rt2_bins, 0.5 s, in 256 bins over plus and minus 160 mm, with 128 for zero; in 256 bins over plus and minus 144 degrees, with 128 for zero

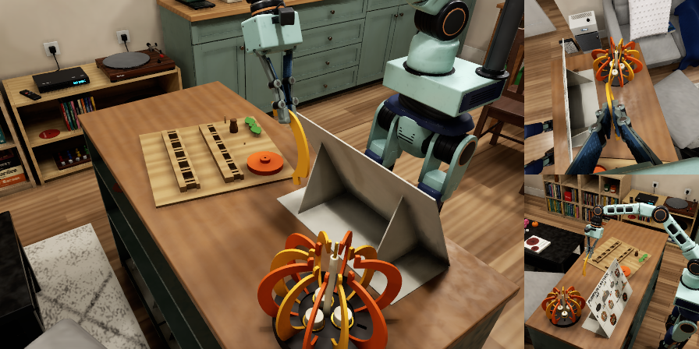R 665 144 351, 4 43 -90, 100 4 7, 5. Base. Camera 1102 723 716, -45 -68 -58, -84 55 0

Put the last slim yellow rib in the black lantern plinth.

0 128 128 128 128 128 128 255 128 141 128
